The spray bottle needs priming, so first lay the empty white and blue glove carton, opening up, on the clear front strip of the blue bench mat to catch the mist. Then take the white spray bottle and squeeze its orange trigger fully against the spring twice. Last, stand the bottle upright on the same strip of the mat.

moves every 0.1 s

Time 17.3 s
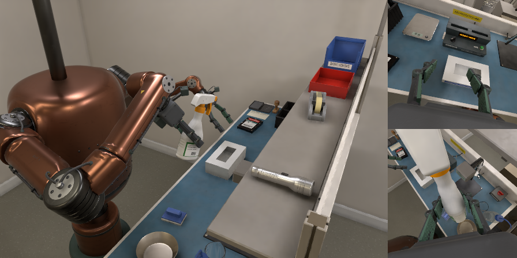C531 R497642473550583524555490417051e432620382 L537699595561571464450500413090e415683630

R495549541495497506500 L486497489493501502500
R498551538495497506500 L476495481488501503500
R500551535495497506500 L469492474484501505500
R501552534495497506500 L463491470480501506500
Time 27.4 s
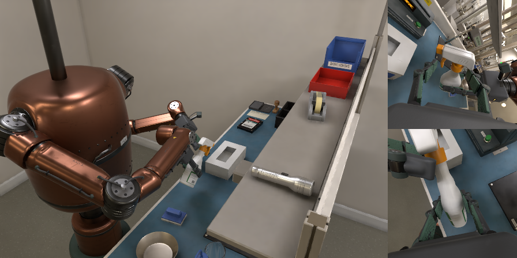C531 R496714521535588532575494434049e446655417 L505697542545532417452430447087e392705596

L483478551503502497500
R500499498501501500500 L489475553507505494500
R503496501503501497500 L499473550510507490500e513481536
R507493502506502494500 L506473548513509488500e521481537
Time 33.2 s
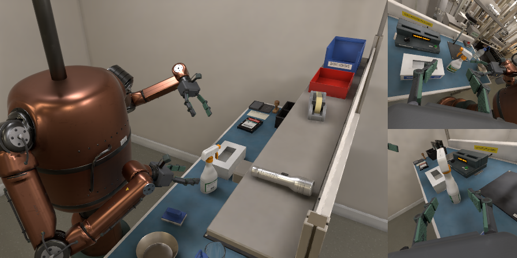C531 R492708507571547553560501420089e387708414 L506675583539547421423469444088e403685627

hold
hold
hold
hold
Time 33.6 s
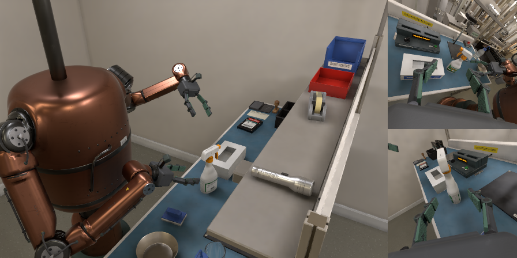C531 R492708507571547553560501420089e387708414 L506675583539547421423469444088e403685627

hold
hold
hold
hold
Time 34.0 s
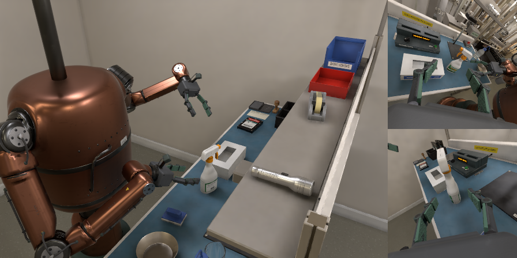C531 R492708507571547553560501420089e387708414 L506675583539547421423469444088e403685627

done
